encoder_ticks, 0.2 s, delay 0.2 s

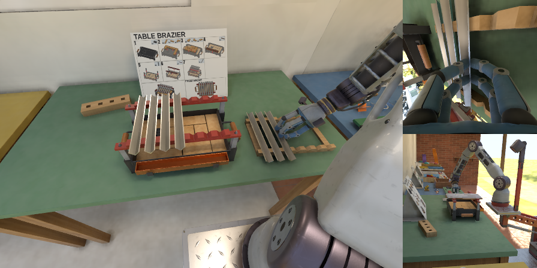R joints 44 39 111 34 66 24, 681 -189 27, 3 68 -73, -4 -73 -69, 0, tips 18 -6 146, 18 6 146, -18 6 146, -18 -6 146. Torso joints 355. Base. Camera 308 179 503, 65 -9 -76, -14 -99 0
2550,2494,3316,2440,2794,2320,0,18,-6,146,18,6,146,-18,6,146,-18,-6,146,355,0,0,2048

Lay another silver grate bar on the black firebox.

2551,2480,3315,2435,2806,2330,1,18,7,139,18,-11,137,-18,-13,136,-18,13,136,355,0,0,2048
